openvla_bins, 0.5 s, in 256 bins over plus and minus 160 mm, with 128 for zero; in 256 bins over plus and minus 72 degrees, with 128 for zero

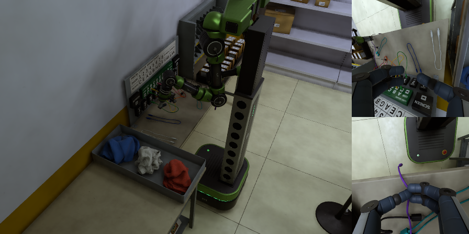R 292 -169 2391, -4 76 65, -50 55 -67, 0, tips 0 -6 130, 12 3 131, -12 4 131. L -53 -89 1860, 13 35 93, -64 74 -20, 22, tips 0 20 129, 12 -19 130, -12 -19 130. Base. Camera 1490, 1 -74 -67

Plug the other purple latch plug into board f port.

122 82 82 119 138 143 0 128 128 128 128 128 128 128 128 128 128 128 128 128 128 128 45 128 128 128 128 128 128 128 128 128 128 128 128
